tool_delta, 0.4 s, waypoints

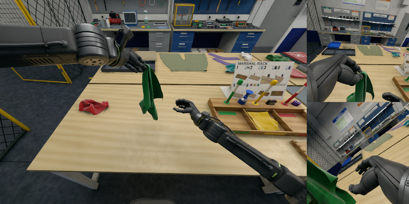R 117 413 388, -92 15 37, 37 0 93, 38, tips 13 14 104, 18 65 105, 3 64 105, -11 65 102, -23 67 91. L -35 208 395, 69 70 16, 23 0 -97, 0, tips 13 -37 103, 18 -47 105, 3 -47 104, -11 -43 102, -23 -45 92. Base. Head 0 45. Camera 636, 0 71 71, 100 0 0

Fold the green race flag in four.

R531501512488502502500t500500500i500500500r500500500l500500500 L490510506516500484500t501494498i499504499m500500500l500499500 B500500500
